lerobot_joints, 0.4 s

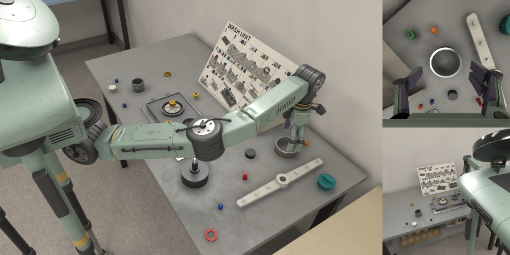R joints 46 101 -86 51 -84 100 37, 853 -223 71, 0 1 -100, -51 -86 0, 100. Torso joints 615. Base. Camera 189 -690 824, 36 63 -69, 87 -50 0
{"j1.pos": 45.6, "j2.pos": 100.7, "j3.pos": -86.2, "j4.pos": 51.0, "j5.pos": -83.7, "j6.pos": 99.9, "j7.pos": 37.2, "grip.pos": 83, "t1.pos": 615.4, "forward.pos": 0.0, "left.pos": 0.0, "turn_left.pos": 0.0}

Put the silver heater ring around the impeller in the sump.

{"j1.pos": 46.4, "j2.pos": 99.2, "j3.pos": -86.9, "j4.pos": 53.0, "j5.pos": -84.6, "j6.pos": 97.8, "j7.pos": 38.2, "grip.pos": 83, "t1.pos": 615.5, "forward.pos": -0.2, "left.pos": 0.1, "turn_left.pos": 0.0}
